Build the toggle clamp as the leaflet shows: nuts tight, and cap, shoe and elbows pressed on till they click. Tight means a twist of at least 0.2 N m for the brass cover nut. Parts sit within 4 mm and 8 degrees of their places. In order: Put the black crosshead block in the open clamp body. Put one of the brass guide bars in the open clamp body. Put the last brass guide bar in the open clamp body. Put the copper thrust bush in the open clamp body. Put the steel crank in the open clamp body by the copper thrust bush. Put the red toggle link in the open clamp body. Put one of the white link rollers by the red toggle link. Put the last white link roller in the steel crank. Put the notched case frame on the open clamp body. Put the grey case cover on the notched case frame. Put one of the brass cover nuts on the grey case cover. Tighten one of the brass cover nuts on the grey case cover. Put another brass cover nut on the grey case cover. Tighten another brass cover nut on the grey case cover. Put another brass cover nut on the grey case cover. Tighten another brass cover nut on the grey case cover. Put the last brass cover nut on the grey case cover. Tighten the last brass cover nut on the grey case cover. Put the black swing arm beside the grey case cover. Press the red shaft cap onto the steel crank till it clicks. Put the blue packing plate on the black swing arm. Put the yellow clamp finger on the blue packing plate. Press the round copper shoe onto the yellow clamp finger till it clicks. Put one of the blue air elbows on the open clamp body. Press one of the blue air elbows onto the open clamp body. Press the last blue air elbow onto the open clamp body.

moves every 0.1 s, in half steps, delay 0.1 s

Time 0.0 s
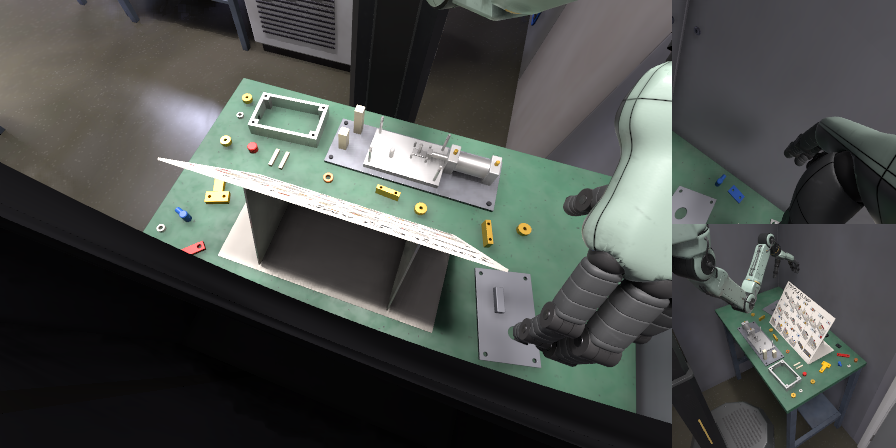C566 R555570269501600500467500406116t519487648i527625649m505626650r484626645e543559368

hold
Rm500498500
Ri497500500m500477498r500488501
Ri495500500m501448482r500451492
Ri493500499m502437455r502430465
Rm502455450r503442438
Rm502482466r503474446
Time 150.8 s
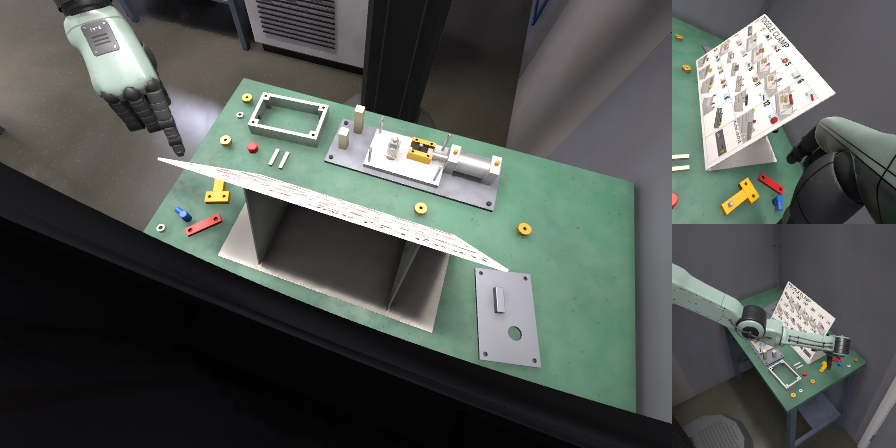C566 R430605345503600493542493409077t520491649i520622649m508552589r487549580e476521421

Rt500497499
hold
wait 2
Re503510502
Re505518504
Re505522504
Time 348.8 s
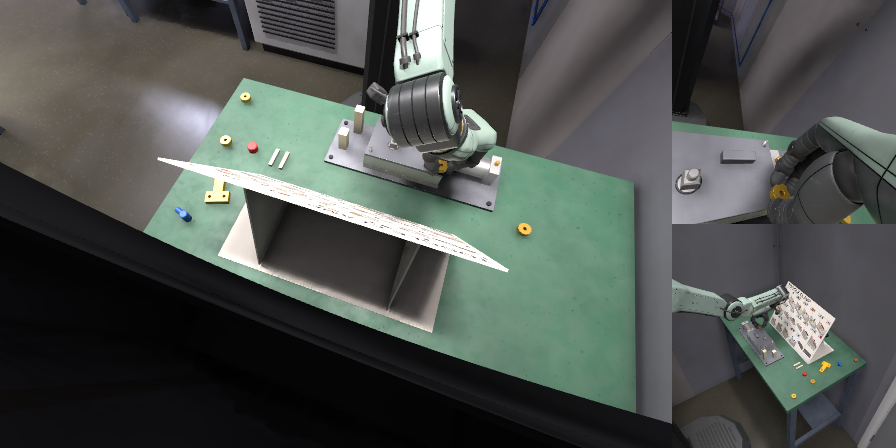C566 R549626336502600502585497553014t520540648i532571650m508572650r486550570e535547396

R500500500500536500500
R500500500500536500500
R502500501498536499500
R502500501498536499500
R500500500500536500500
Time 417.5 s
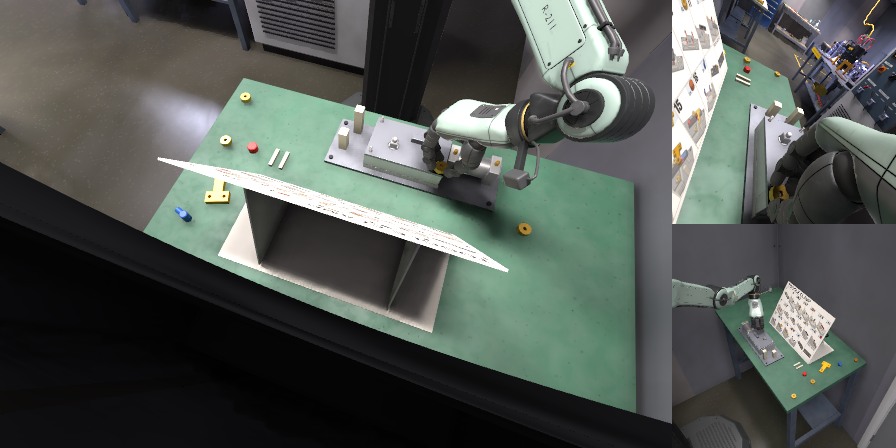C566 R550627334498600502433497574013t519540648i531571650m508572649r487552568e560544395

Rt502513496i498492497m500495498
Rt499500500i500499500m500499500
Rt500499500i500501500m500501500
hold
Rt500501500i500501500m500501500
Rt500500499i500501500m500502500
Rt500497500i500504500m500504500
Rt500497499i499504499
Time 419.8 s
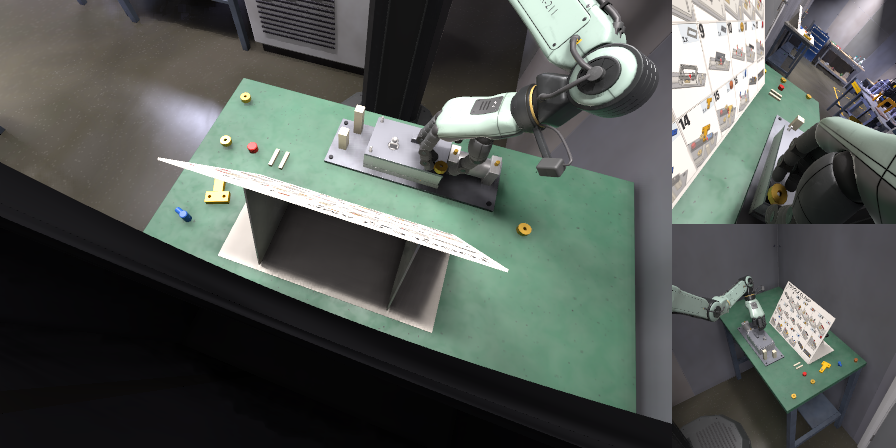C566 R551626335498600501410497544026t519533648i531579650m508579650r487548579e560557408

R502500501499462502500
R502500501500462500500
R499500502500464500500
R500502500497464500500
R500502500497464500500
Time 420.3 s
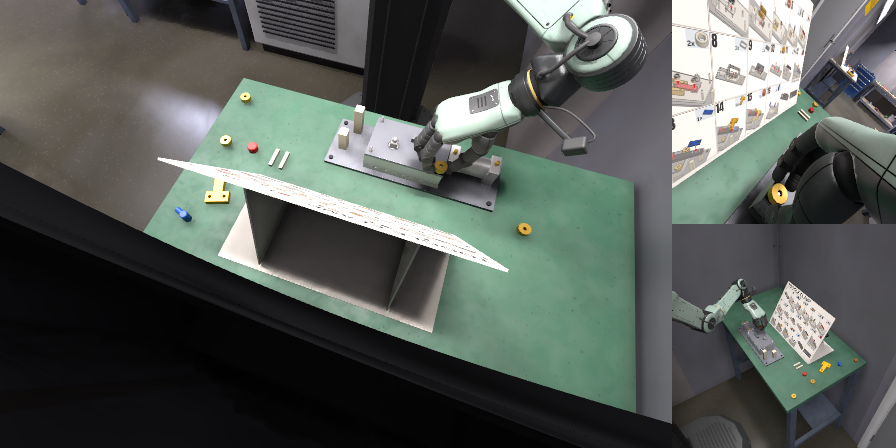C566 R551626335497600501400497509026t519533648i531579650m508579650r487548579e559565419

R500500503500462500500
R499500502500462500500
R500500500500464500500
R500500500498464499500
R500500500498464499500
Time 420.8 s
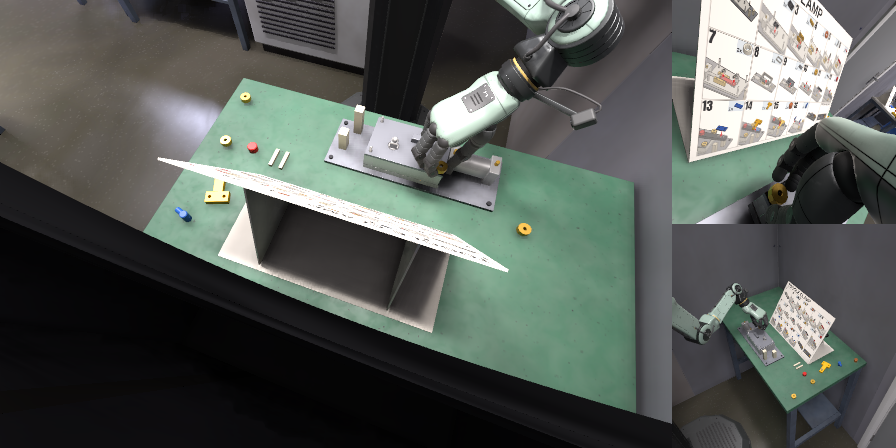C566 R552626336497600500404497473026t519533648i531579650m508579650r487548579e556572431

R499500502499464502500
R499500502499464502500
R499502502498462499500
R499502502498462499500
R499500502500464500500
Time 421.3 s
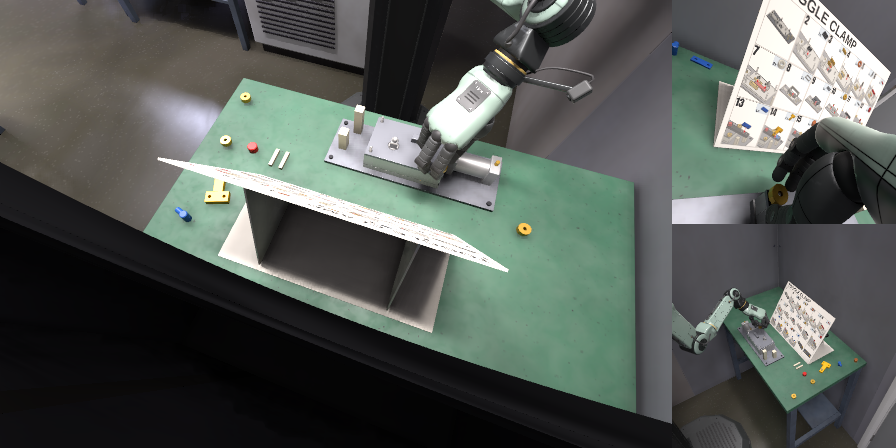C566 R552626336498600498420497441026t519533648i531579650m508579650r487548579e552576441

R499500502500464500500
R500500500498464499500
R500500500498464499500
R497500500500464500500
R499500502500462500500
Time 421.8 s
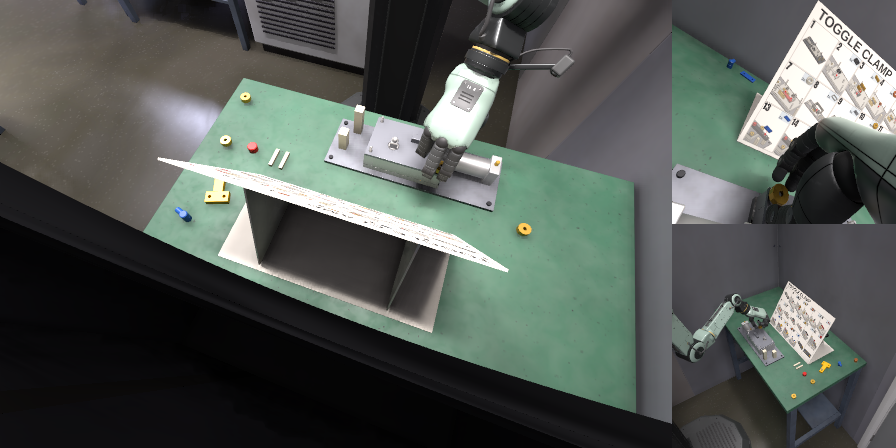C566 R551626337498600497446497416026t519533648i531579650m508579650r487548579e548579449

R499500502498462499500
R499500502500464497500
R500500500501464498500
R498500499500464500500
R498500499498464499500
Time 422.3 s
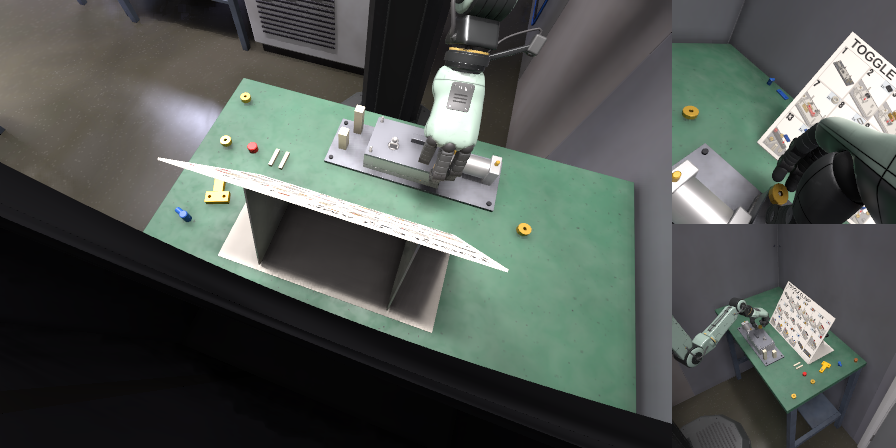C566 R551626337500600498479498402026t519533648i531579650m508579650r487548579e546580453

R499500502500462500500
R499500502500462500500
R498500499500464500500
R498500499500464500500
R500500500501464498500
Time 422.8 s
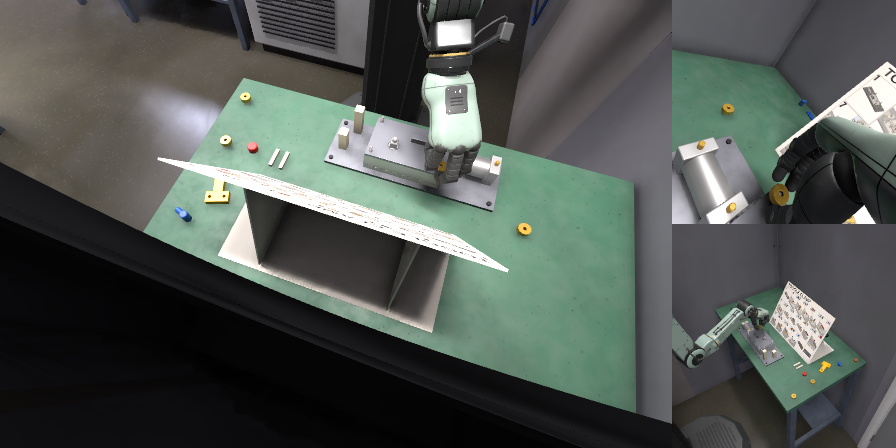C566 R551626337500600497512497401026t519533648i531579650m508579650r487548579e543580452

R499500502501464498500
R498500499500462500500
R498500499500462500500
R498500499501464498500
R500500500501464498500
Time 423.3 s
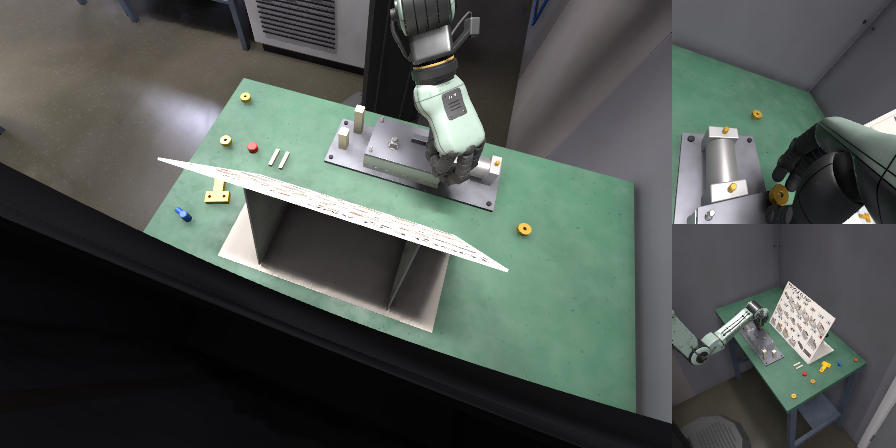C566 R550626337501600498549497413026t519533648i531579650m508579650r487548579e541578446

R498498499500464500500
R498500499500462500500
R500500500501462498500
R498500499501464498500
R498500499500464500500
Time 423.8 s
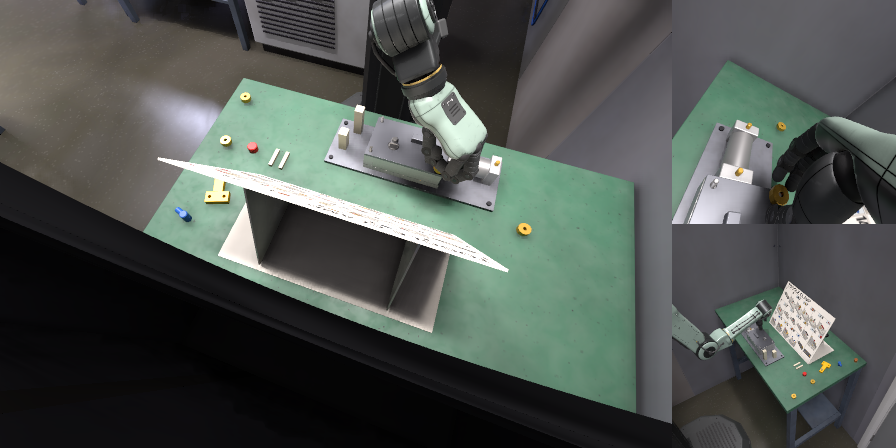C566 R550626337502600498577497436026t519533648i531579650m508579650r487548579e537575437

R500498500500464500500
R500498500500464500500
R500500500502462501500
R500500500503462500500
R500500497501464498500
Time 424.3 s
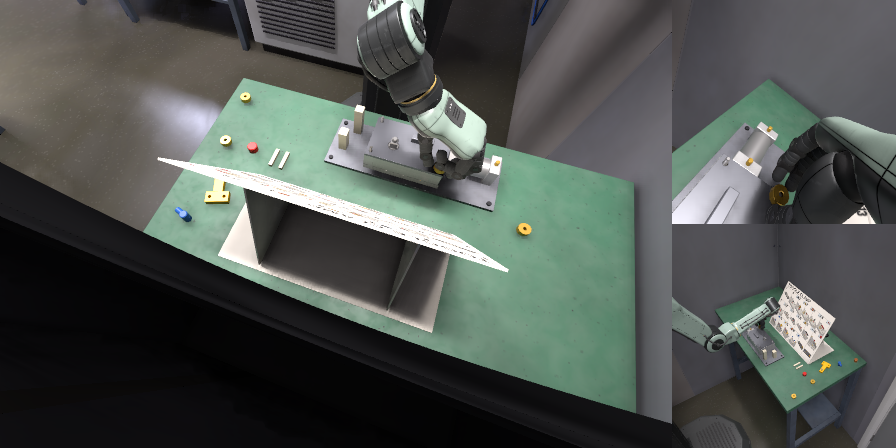C566 R549627337502600499595497468026t519533648i531579650m508579650r487548579e535570426

R500500497500464500500
R500500500500464500500
R500498500502464501500
R501498498502464501500
R501498498500462500500
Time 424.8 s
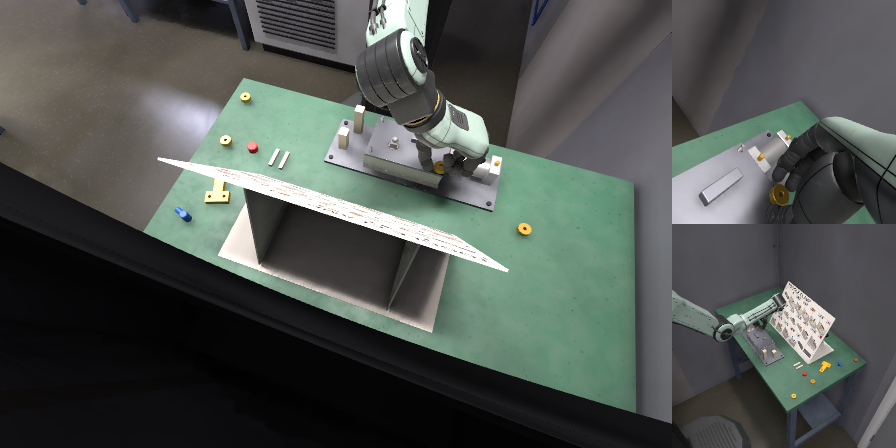C566 R549627337503600500600497499026t519533648i531579650m508579650r487548579e533563414

R500500500500462500500
R498500499502464501500
R500498500502472501500
hold
hold
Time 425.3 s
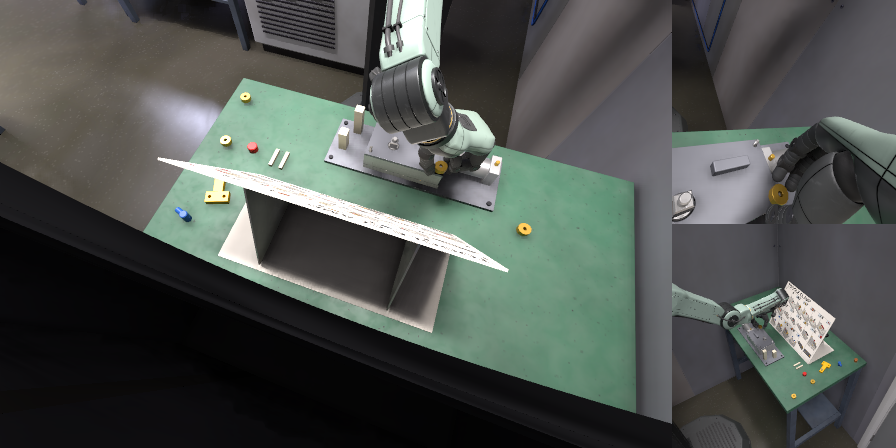C566 R549626336502600501593497536026t519533648i531579650m508579650r487548579e534553403

hold
R500500500500484500500
R500500500500468500500
R500500497500464500500
R501500498500464500500
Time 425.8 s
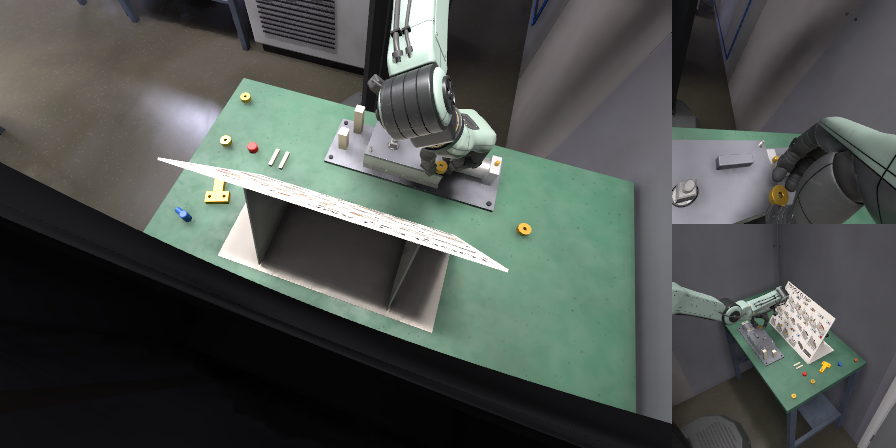C566 R549626336502600502589497545026t519533648i531579650m508579650r487548579e535549399

R501498498500466500500
R500498500500470500500
R500498500500476500500
hold
hold
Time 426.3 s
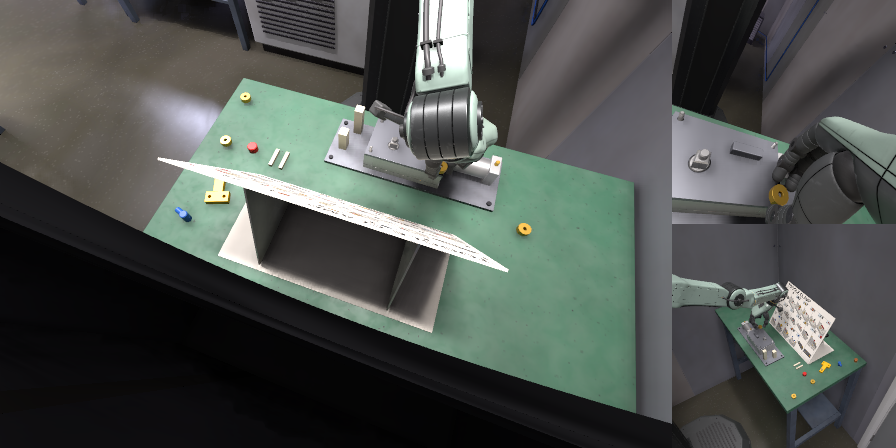C566 R549627336502600502570497572026t519533648i531579650m508579650r487548579e537536388

hold
hold
hold
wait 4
Rt500502500i500498500m500498500
R500502500t500504500i500496500m500496500
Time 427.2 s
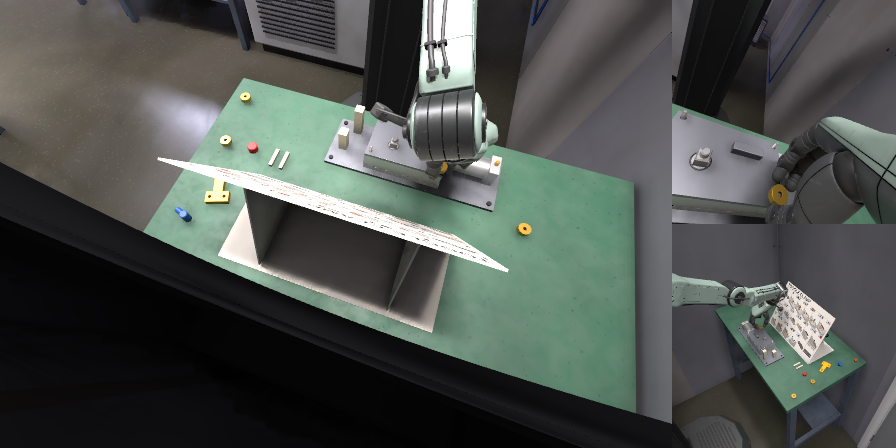C566 R549626335502600502569497572026t519533648i531579650m508579650r487548579e537535387

Rm500496500
Rt500503500i500496500m500496500
Rt500503500i500496500m500496500
Rt500498500i500496500m500499500
Rt501504499i499498499m500498499
Rt502516496i498494498m500494497r500501497
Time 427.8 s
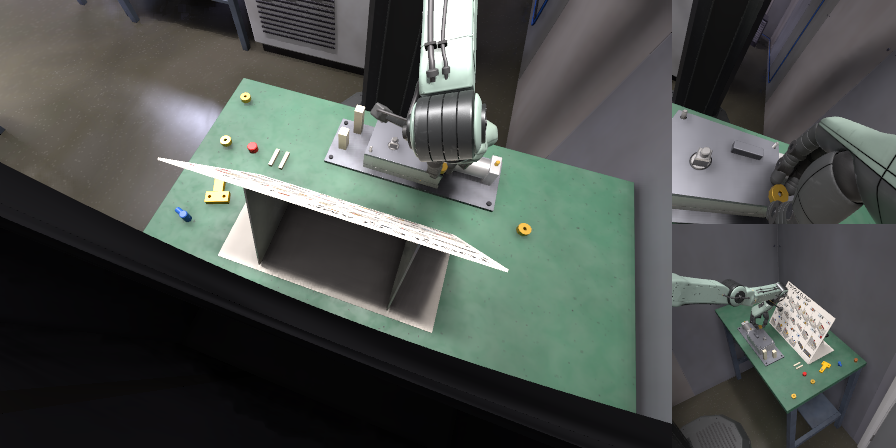C566 R549627335502600502569497572018t519536648i531573650m508573650r487548579e537534387

Rt503524492i498491496m500490495r500500496
Rt502518495i499493498m500492497
Rt502518495i499491498m500491497r500500497
Rt501517495r500500497
Ri498491497r500500497
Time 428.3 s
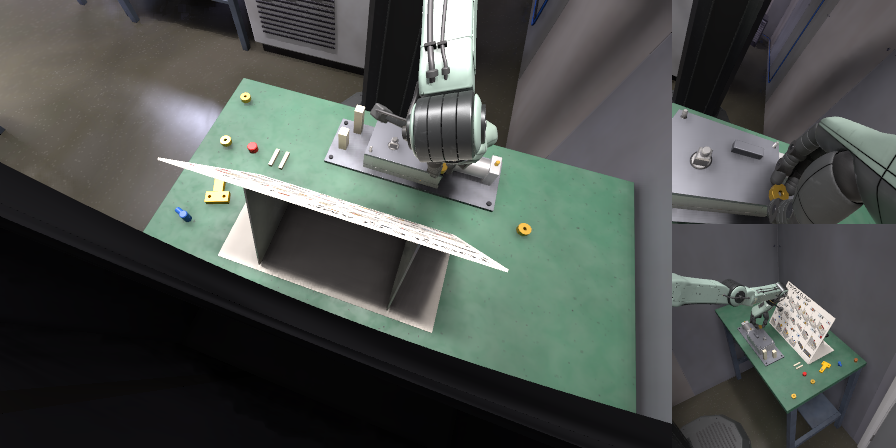C566 R549627335502600502569497572014t520539648i531573650m508573649r487548575e537534387

R500500500500502500500t502519494m499491496r500501497
R500500500500512500500r500501497
R500500500500524500500
R500500500500530500500r500501497
R500500503500532500500t502520493
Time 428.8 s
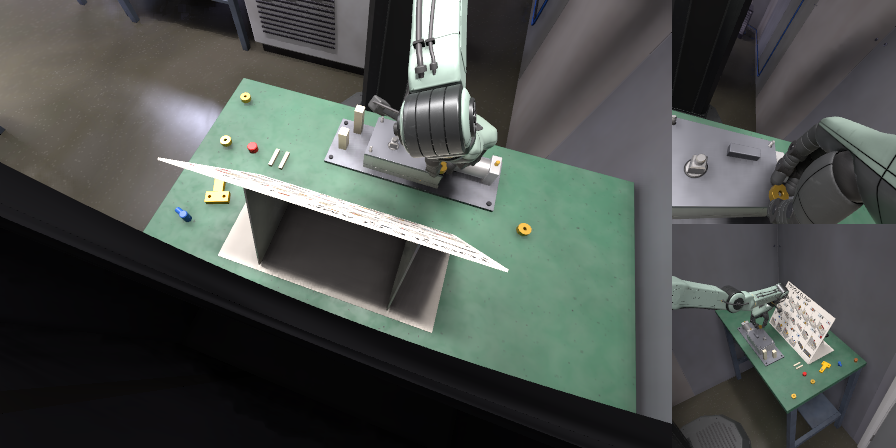C566 R549627336502600502578497563014t519539648i531572650m508572649r487550570e536540391

R500500503500534500500t502519493r500501498
R500500503500534500500t502521493i498490497m500490496r500502499
R502500501500534500500t503524491i498489496m500489495
R502500501498534499500t504526491i498488496m500488495
R500500503498534499500
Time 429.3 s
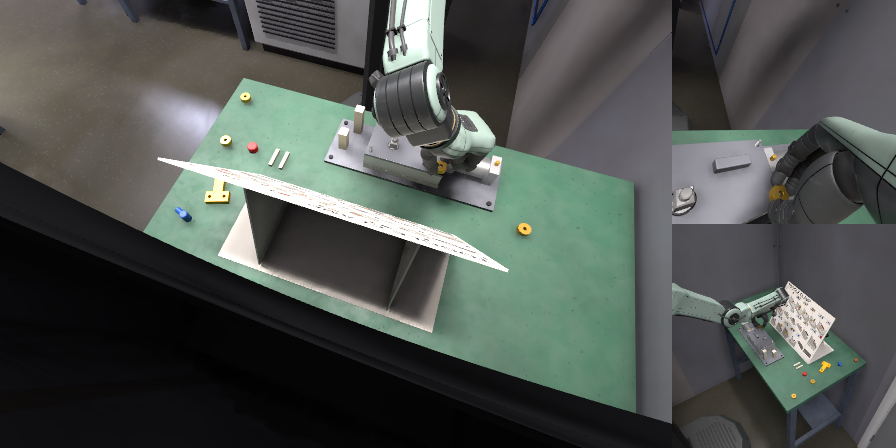C566 R549627336502600502592498538014t518539648i531572650m508572649r487552567e534552402

R502500501500534500500
R502500501500532500500
R500500503498532499500
R499500502500534500500
R500500500500534500500
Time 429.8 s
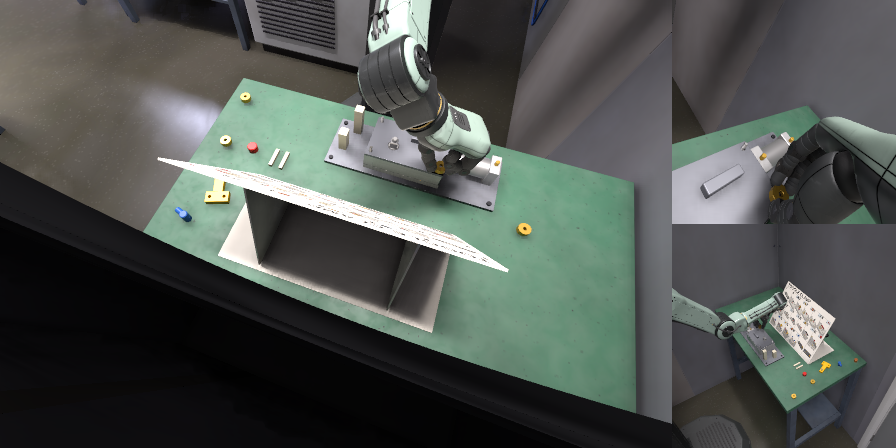C566 R549627336503600500600497503014t518540648i531572650m508572650r487552567e533562413

R502500501500534500500
R500500503500534500500
R500500503500534500500
R500500503500534500500
R500500503500534500500
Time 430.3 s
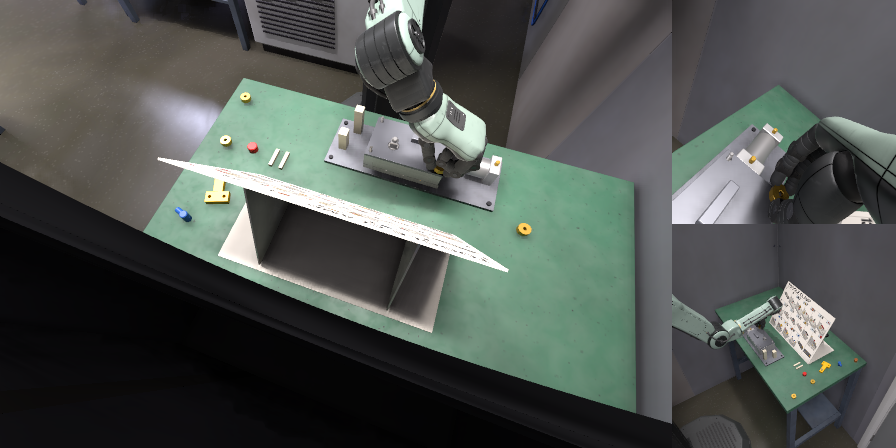C566 R549627337503600500596497471014t518540648i531572650m508572650r487552567e534569423

R500500503500532500500
R500500503497522500500
R502500501499510502500
hold
hold
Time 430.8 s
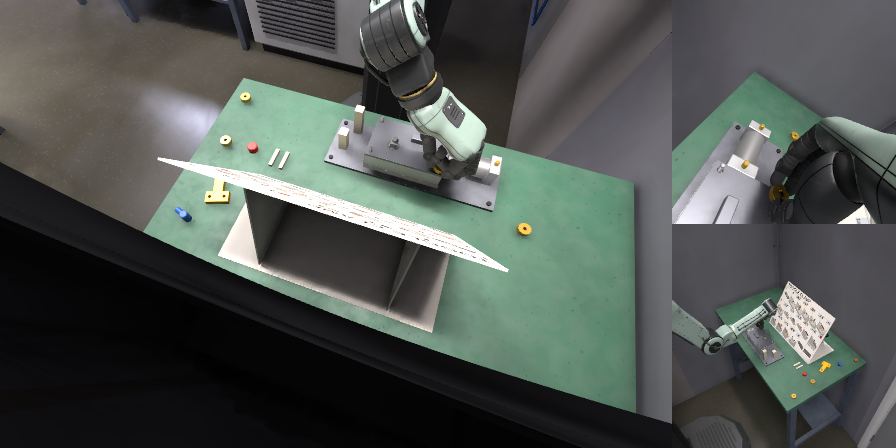C566 R549627337503600499587497452014t518540648i531572650m508572650r487552567e536573431

R499500502500514500500
R500500503500528500500
R502500501500532500500
R502500501500534500500t506525491m499487494
R500500503500534500500
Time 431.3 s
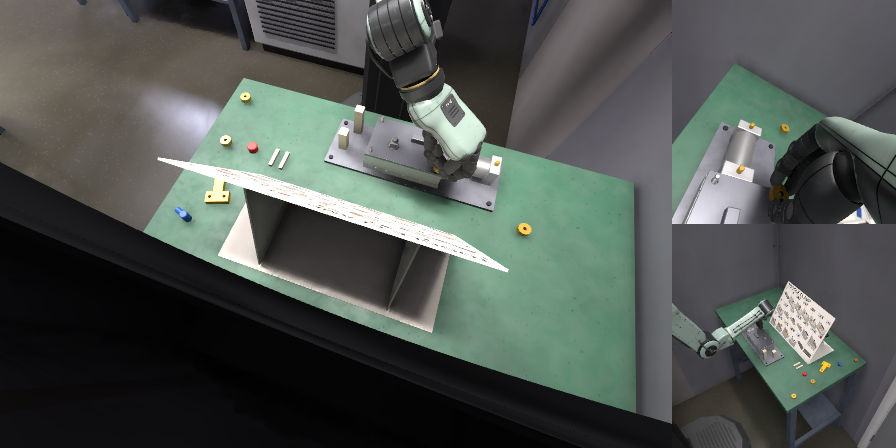C566 R550627337503600499578497438013t518540648i531572650m508572650r487552567e537575436

R500500503499534502500
R502500501499534502500
R502500501500534500500
R502500501500532500500
R502500501500532500500
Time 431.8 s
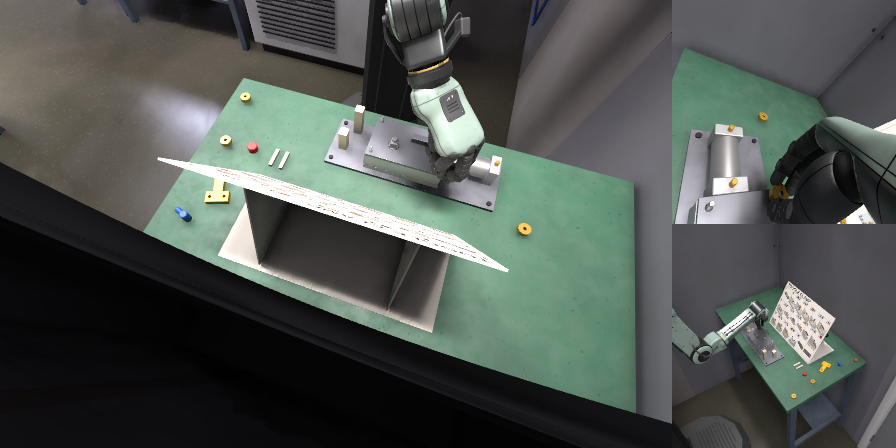C566 R550627337502600498551497414013t519540648i531572650m508572650r487552567e540578445

R502500501499534502500
R502500501499534502500
R502500501500534500500
R502500501500534500500
R502500501500534500500
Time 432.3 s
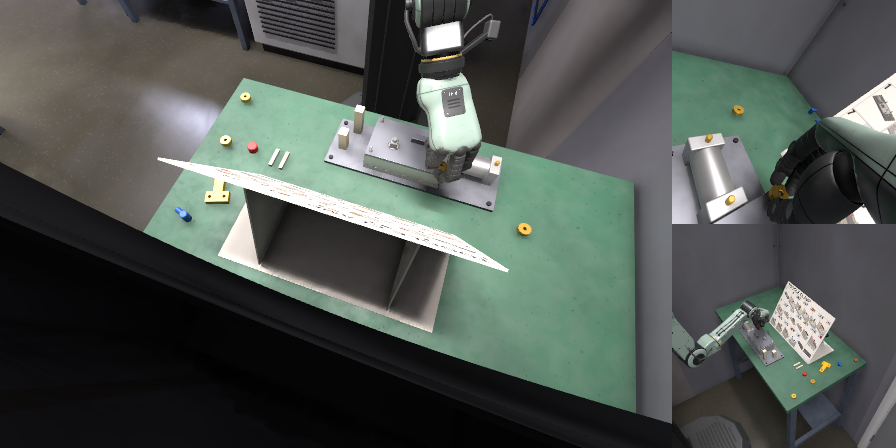C566 R550627337502600497521497402013t520540648i531572650m508572650r487552567e543579451

R502500501500534503500
R502500501500534503500
R502500501500534500500
R502500501500534500500
R502500501502530501500
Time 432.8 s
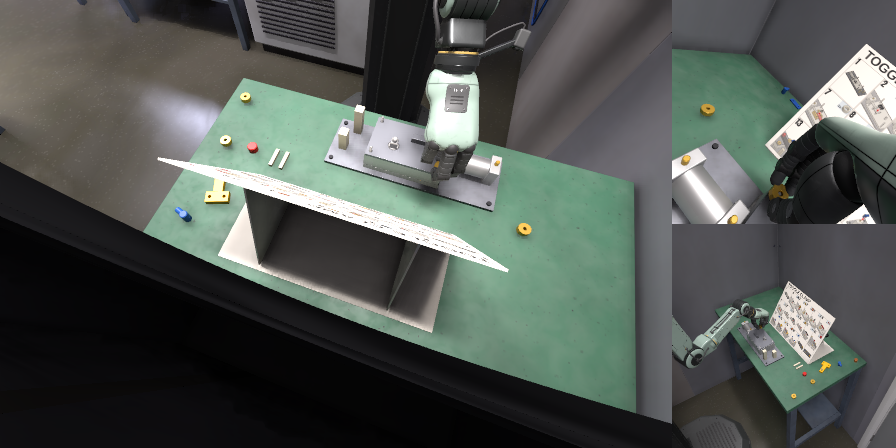C566 R551627337501600497488497401013t520540648i531572650m508572650r487552567e545580454

R502500501502518501500
R500500500499506502500
Rt503524491
hold
hold
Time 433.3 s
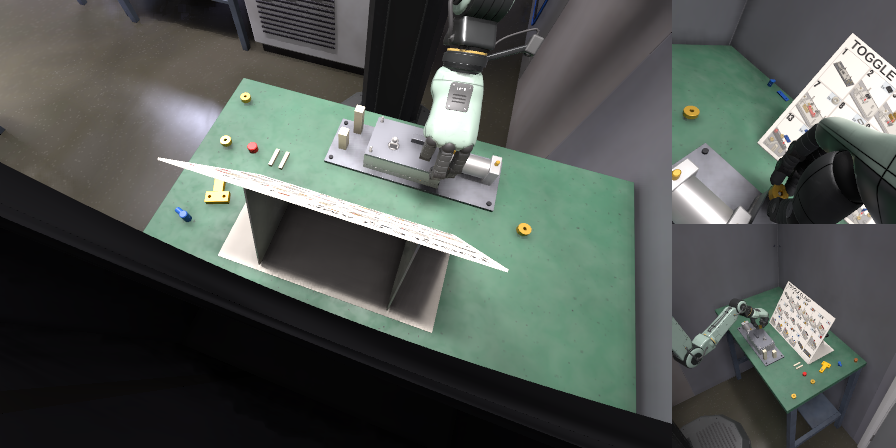C566 R551627337500600496477496403013t520540648i531572650m508572649r487552567e546580454

hold
R502500501
R500502503
hold
R500502500503500500500
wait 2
R502502501500516500500
R502502501500530500500
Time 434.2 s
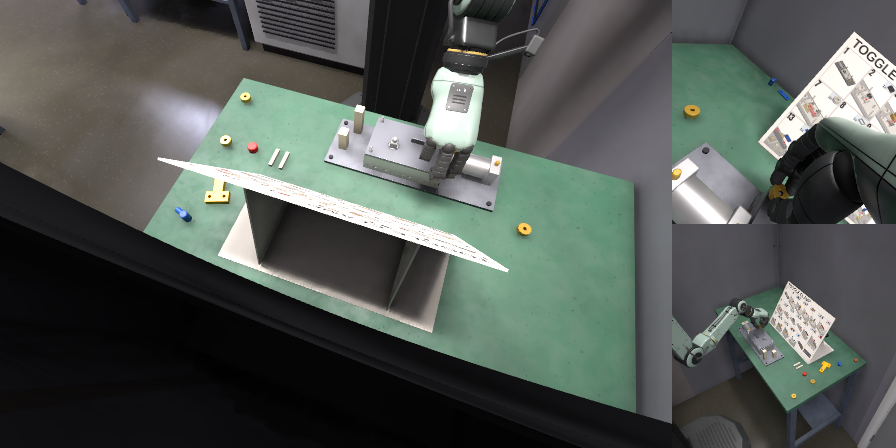C566 R551627337500600497477497403013t520540648i531572650m508572649r487552567e546580453

R502502501500534500500
R500502500500534500500
R502502501502534501500
R502500501502534501500
R500502500500534500500
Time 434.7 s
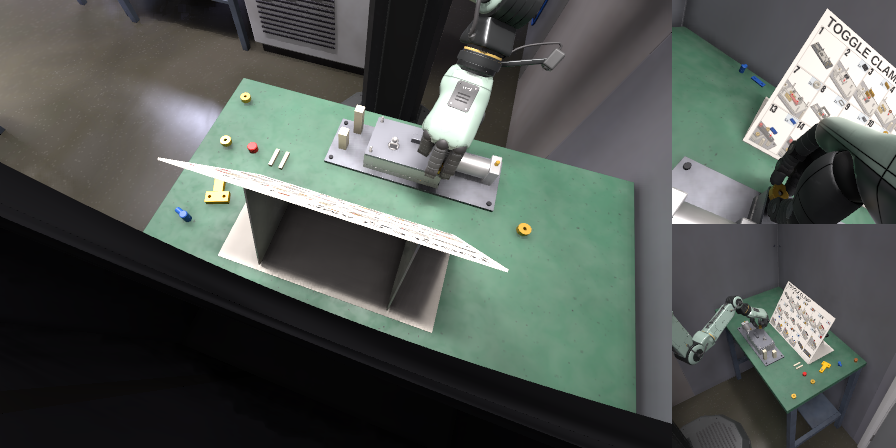C566 R551627337500600497451497413013t519540648i531572650m508572649r487552567e548579450

R500502500500534500500
R500500500502534501500
R500500500502534501500
R500502500500534500500
R500500500500534500500
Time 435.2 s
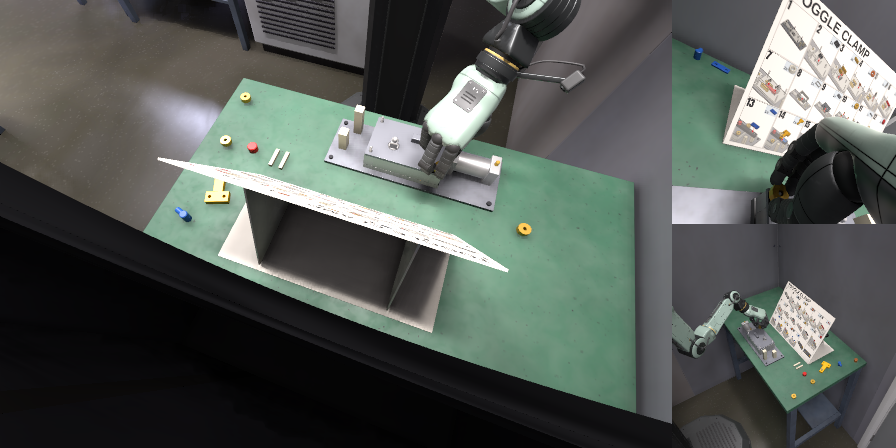C566 R552627336498600497424497436013t519540648i531572650m508572650r487552567e551577444

R500500500503534500500
R500502500503534500500
R499500502500534500500
R499500502500534500500
R499500502502534501500
